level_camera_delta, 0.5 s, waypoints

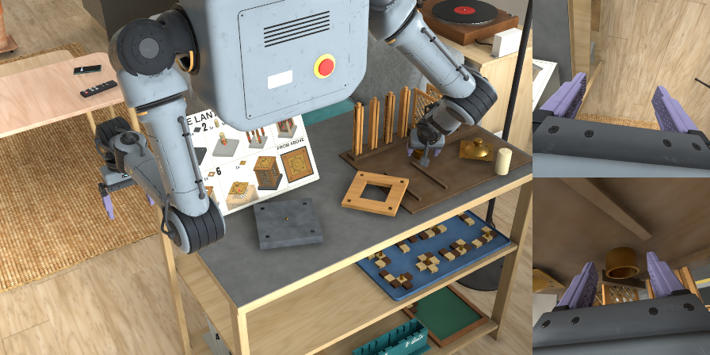R 431 1111 1645, 5 82 57, -100 0 9, 70. L -389 956 1230, 0 100 0, -88 0 -48, 94. Base. Camera 1966, -3 59 81, 100 5 0

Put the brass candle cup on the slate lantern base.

R502502507474551518500 L500500500 B500500500
